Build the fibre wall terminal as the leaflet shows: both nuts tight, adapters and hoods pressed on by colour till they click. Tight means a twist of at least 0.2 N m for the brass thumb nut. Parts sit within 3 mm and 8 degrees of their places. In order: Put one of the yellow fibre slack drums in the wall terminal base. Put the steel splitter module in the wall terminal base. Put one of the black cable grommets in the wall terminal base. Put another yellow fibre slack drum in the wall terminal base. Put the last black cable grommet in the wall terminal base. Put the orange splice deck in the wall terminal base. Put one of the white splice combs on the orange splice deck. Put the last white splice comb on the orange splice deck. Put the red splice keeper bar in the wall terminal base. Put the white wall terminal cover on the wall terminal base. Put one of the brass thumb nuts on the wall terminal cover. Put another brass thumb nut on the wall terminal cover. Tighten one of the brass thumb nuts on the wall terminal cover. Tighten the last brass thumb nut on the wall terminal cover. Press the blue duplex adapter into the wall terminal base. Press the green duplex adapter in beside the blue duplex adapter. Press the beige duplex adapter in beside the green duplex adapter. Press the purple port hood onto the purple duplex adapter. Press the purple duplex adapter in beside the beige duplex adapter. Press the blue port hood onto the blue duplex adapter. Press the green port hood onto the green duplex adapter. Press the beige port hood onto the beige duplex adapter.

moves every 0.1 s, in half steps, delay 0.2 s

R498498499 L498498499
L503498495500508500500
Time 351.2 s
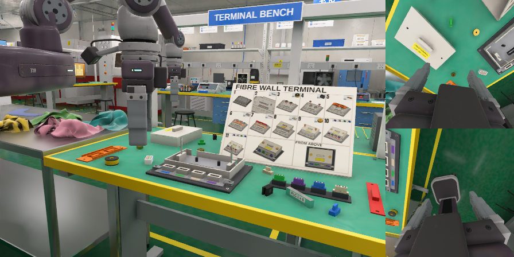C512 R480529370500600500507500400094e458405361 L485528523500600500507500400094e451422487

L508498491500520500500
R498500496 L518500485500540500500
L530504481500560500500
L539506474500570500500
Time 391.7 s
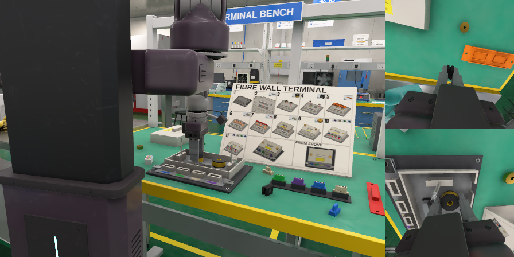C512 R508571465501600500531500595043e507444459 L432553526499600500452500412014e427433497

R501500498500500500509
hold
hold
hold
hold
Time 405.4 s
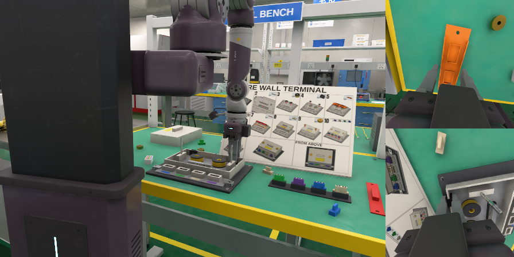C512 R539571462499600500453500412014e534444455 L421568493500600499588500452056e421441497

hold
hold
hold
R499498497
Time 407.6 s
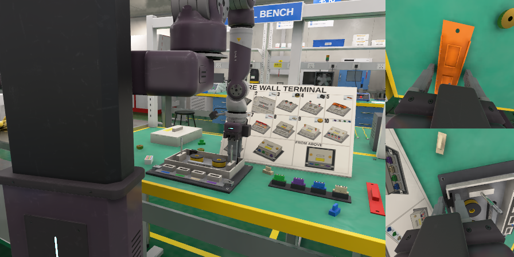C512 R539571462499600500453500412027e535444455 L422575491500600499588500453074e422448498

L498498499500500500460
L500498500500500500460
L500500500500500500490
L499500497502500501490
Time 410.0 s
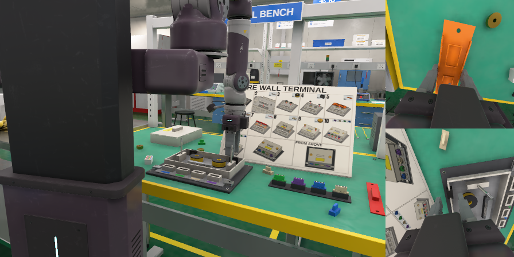C512 R534561466499600500463500407040e531434457 L426561488499600500588501453055e427434493

R422464591499428502500e426474546 L555436458
R419486596499424502500e424502527 L537458466
R421498602499416497500e425520528 L519476476
R418510598500420500500
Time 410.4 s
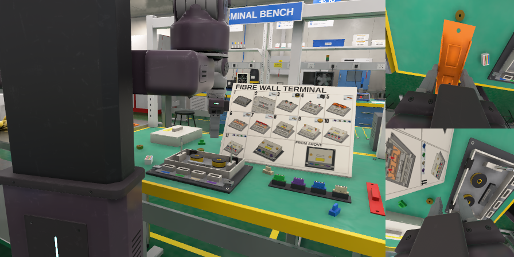C512 R519554485500600499514499401040e516428469 L438547479499600500588500453055e439420481

R424518588501430503500 L499498497
R432516578501440503500
R448512560501458503500
R463508539503478502500
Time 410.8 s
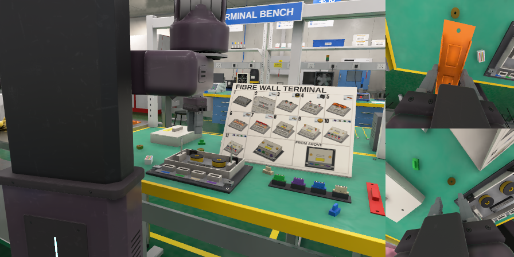C512 R503557504501600498562498422040e504436476 L438546478500600499588500453055e439419480

R479504520
R490500508
L501498498
hold
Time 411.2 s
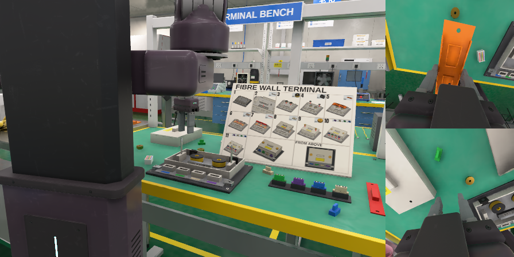C512 R498558510500600500570499428040e500439477 L438546478500600499588500453055e439419480

hold
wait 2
R502500497 L501498498
hold
L501500498
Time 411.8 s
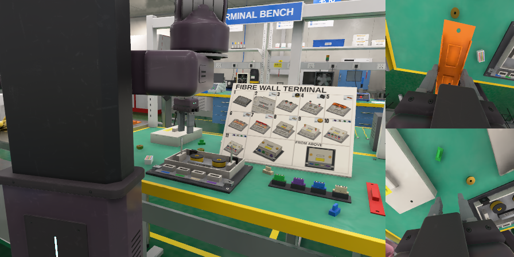C512 R498558510500600500569500428040e500439477 L438546478500600499588500453055e439419480

hold
hold
B501500500
B507496500
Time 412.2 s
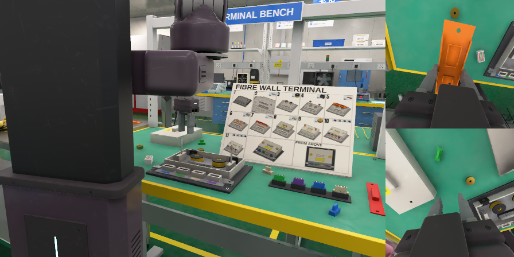C512 R498558510500600500569500428040e500439477 L439546478500600499588500453055e439419480

L501498498 B519489500
B532482500
B542477499
R508504507497500501500 B547473499
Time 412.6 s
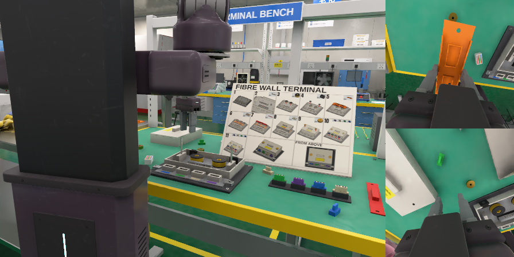C512 R503557516501600500570500428040e507439484 L444546484501600500588499453055e446419487

B548473499
B545475499
B538479499
B527485500
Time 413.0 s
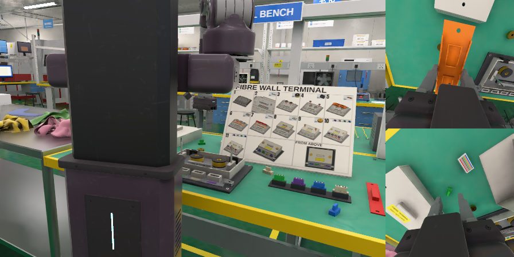C512 R521558534500600499569499428040e523439501 L461546503500600499588500453055e462419504

B514492500
hold
hold
hold
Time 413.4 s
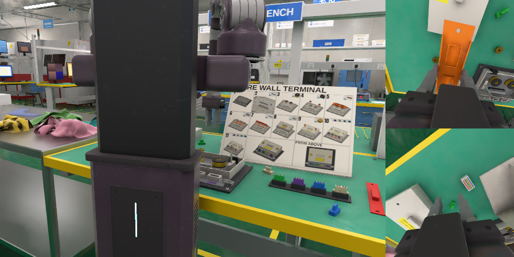C512 R527558540500600499569499428040e528439507 L468546509500600499588500453055e468419510

hold
hold
hold
hold
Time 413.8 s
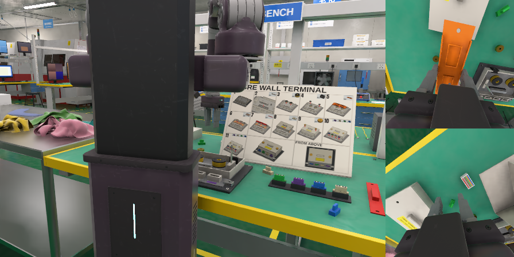C512 R526558540500600499569499428040e528439508 L467546508500600499588500452055e467419510

hold
R511502490500486500494 L499498497
R526510483500470500500
R547516477500454500500
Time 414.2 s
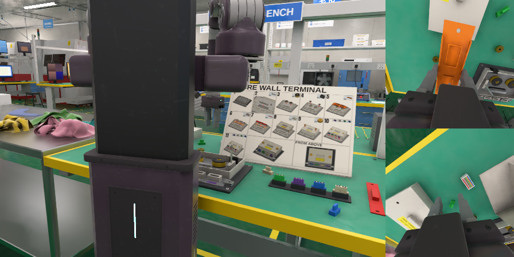C512 R527558539500600499572499431034e529439507 L467546508500600499588500452055e468419510

R558518474500444500500
R549518473500454500500
R534518478500470500500
R517514487501486498500
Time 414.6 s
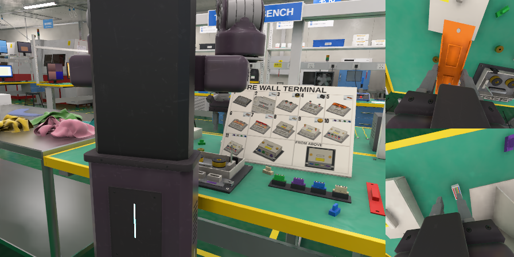C512 R537563534500600499592500460034e536441507 L467546508500600499588500452055e467419510

R506508494501496498500
hold
R500500500
hold
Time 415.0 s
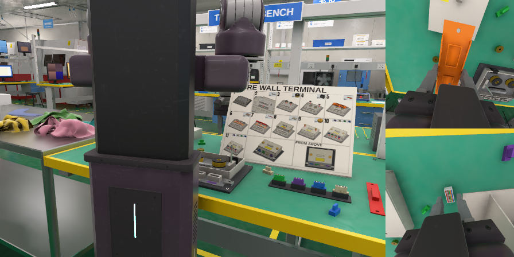C512 R540565533501600499594499467034e538443508 L467546508500600499588500453055e467419510

hold
hold
R499518502
R498538503500498500500
R499540502
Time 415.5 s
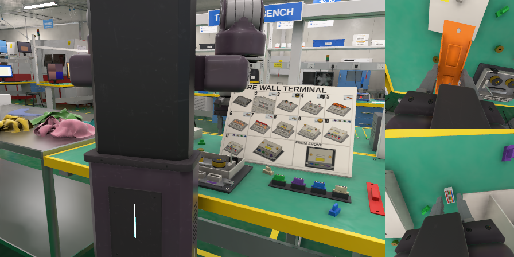C512 R540566533501600500594499466034e538444508 L467546508500600499588500453055e468419510

R498530499
hold
R499502497
hold
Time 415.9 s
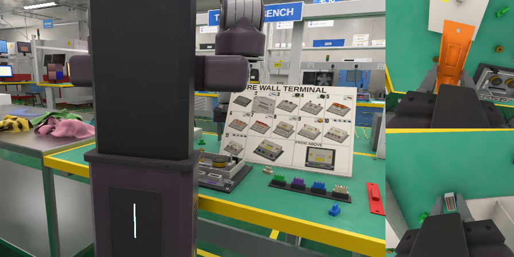C512 R540573534501600499595499467034e538450510 L467546509500600499588500453055e468419510

hold
R498498499500500500466
hold
hold
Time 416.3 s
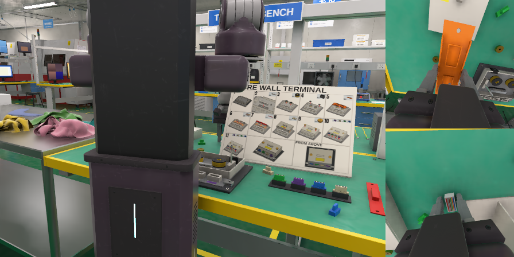C512 R540574534501600499595499467033e538451510 L467546508500600499588500452055e468419510

hold
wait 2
R501476498
R503448499
R505416496500498500500
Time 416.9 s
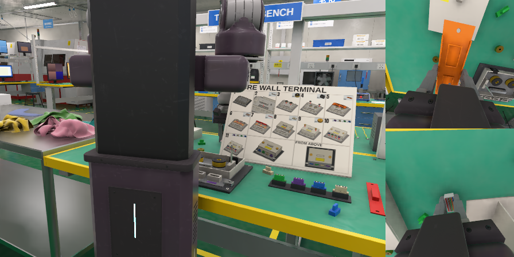C512 R539573534501600499595499467021e538449509 L467546508500600499588500453055e468419510

R510390492
R515374490498496499500
R518368490497496501500
R522366490497496501500
